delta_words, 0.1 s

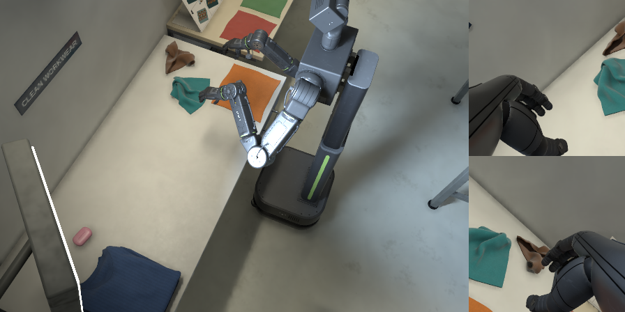R 29 1586 1450, -20 98 8, -90 -22 37, 41, tips 13 12 104, 18 66 105, 3 66 105, -11 67 102, -23 68 92. L -65 1572 1169, -18 98 8, 90 20 -39, 41, tips 13 -12 105, 18 -66 106, 3 -66 105, -10 -67 102, -23 -69 92. Base. Camera 2641, 3 87 49, 100 -3 0

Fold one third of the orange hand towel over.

R down 1 close 1t500500500i500500500r500500500l500500500 L down 1 close 1t500500500i500500500r500500500l500500500 B500500500
